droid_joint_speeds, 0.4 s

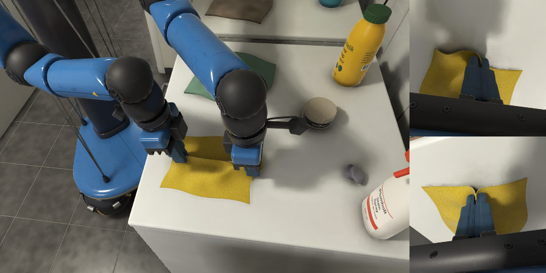R joints -23 28 84 4 -97 -17, 598 24 24, 21 16 -96, -65 76 -2, 3. L joints -10 50 45 -7 -88 -129, 721 128 20, 14 11 -99, 66 -75 1, 3. Torso joints 642. Camera 902 -106 554, -48 31 -82, 60 80 -5

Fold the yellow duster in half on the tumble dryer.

[0.02, 0.22, -0.02, -0.23, -0.13, -0.12, 0.99, 0.03, 0.19, -0.03, 0.15, 0.05, 0.00, 0.96, 0.000]
